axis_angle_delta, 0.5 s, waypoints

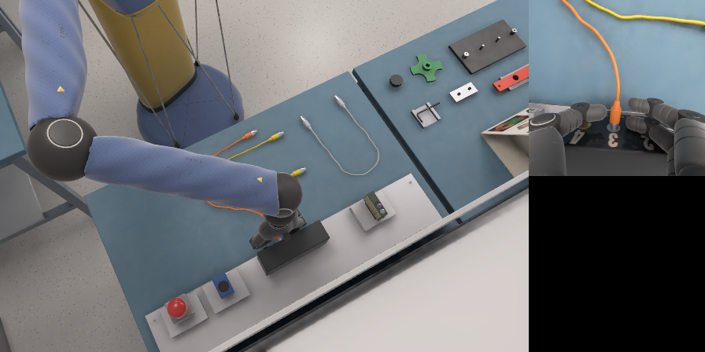R 857 -329 45, 0 0 -100, 29 96 1, 29, tips 0 -26 159, 15 25 160, -15 25 160. Camera 1003 -560 1274, -22 26 -94, 74 67 1

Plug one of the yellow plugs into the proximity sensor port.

position: -2.0 2.5 3.5; rotation: -0.05 -0.23 0.97 10.5; gripper: 2.8; thumb: 0.0 0.0 0.0; index: 0.0 0.0 -0.1; middle: 0.0 0.0 0.0
